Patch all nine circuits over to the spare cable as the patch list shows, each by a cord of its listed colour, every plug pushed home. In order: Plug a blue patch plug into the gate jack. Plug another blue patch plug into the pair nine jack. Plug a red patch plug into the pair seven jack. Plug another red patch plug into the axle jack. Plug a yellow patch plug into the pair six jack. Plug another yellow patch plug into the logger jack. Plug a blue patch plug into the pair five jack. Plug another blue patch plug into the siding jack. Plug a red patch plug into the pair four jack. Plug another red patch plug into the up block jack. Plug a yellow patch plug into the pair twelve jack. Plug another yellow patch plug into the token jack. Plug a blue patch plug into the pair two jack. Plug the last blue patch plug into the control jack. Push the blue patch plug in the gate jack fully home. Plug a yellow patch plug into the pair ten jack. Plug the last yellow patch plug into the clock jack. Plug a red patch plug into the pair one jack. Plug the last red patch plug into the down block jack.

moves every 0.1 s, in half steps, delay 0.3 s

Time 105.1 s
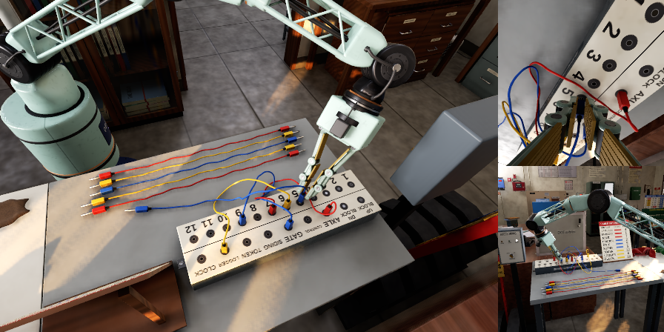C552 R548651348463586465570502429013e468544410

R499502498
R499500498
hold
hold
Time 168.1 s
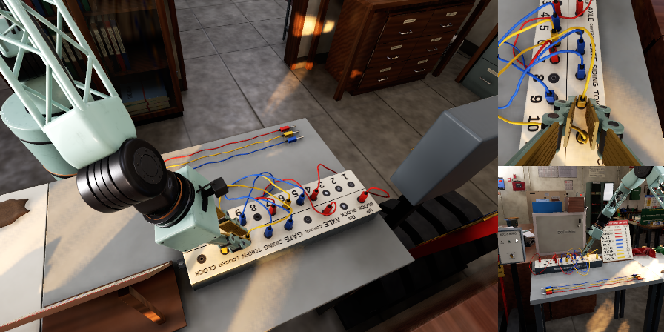C552 R501649313546587514524503403019e401498370

R459426494
R452420508500498500500
R452424528502498499500
R466444557504498495500
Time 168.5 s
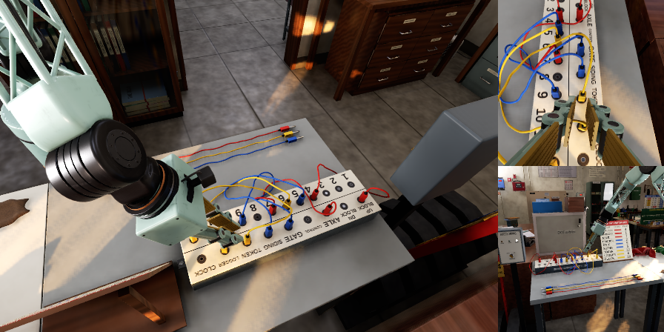C552 R495637312547587514524502403019e393491374

R493470582504496492500
R520494600506494491500
R539506607506494491500
R548508603505494489500
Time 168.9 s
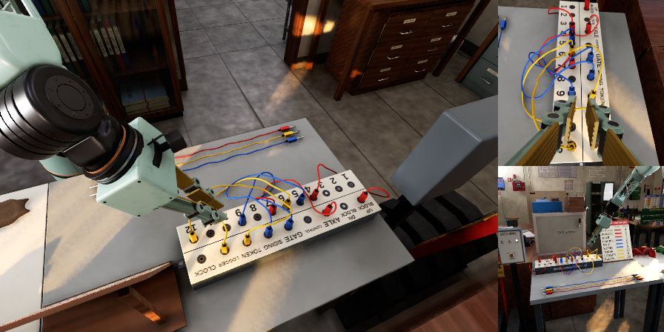C552 R488625322550585515525502403019e384482384

R555510598507494488500
R556514592507494488500
R556520592507494485500
R556522592507496485500
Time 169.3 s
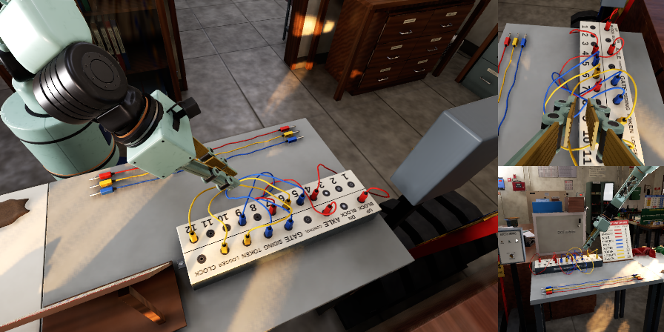C552 R497626344556581518528502404019e387479392

R556526592505496487500
R556526592505494487500
R559528590505494487500
R559534586507494485500
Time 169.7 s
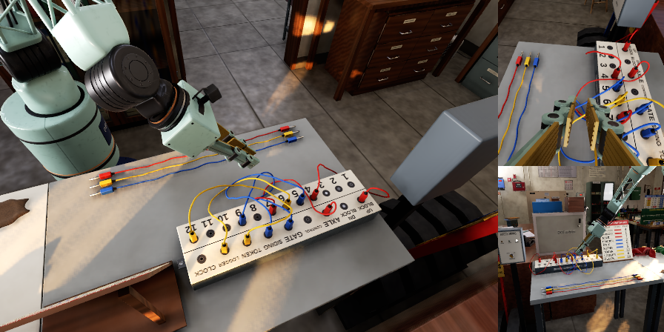C552 R509631363562575522531503405019e394481397

R560536587507496485500
R558540584505496487500
R557542587504496485500
R557550582504496485500
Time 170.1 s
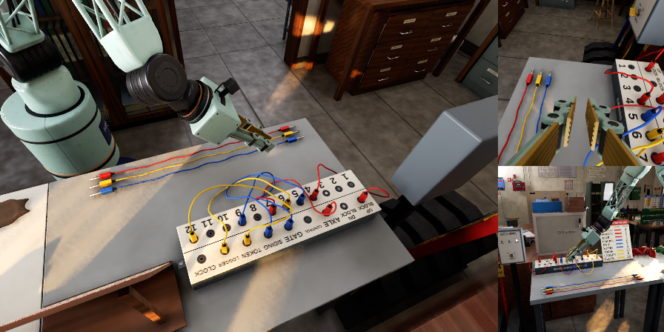C552 R521637381567569527534503406019e404485400

R553556580505496487500
R551558574505496487500
R546556568505496489500
R540552555
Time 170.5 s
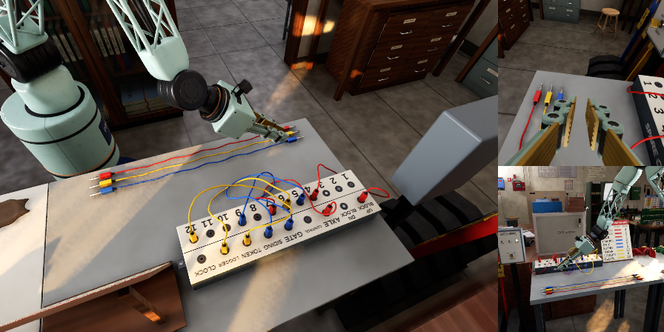C552 R533647399572563530537502407019e419493403

R532542543
R523532533501500497500
R515522521
R509514513
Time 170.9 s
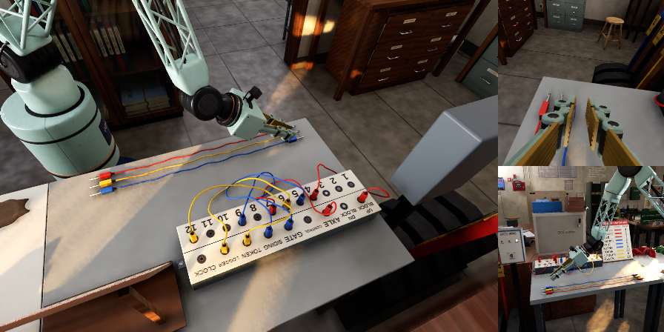C552 R541657411574559533539503408019e432502405

hold
hold
hold
R502508499499500506500
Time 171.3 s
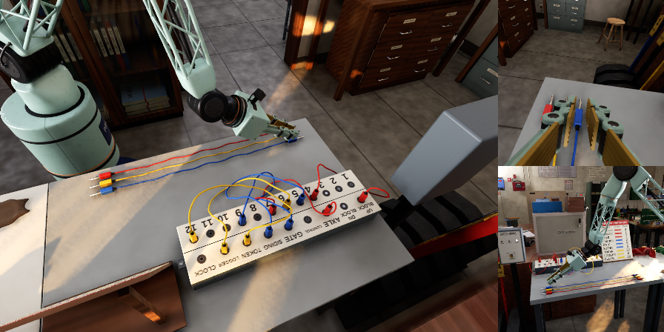C552 R543660414575558533538502408019e435505407

R503516498497502509500
R504524499495502511500
R501528502495502511500
R501526502
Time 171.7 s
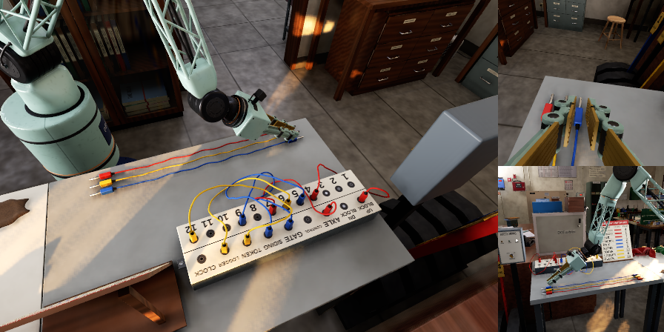C552 R544662414573561532538503408019e436505407

R501520502
R500512500
R500504500498500501500
hold
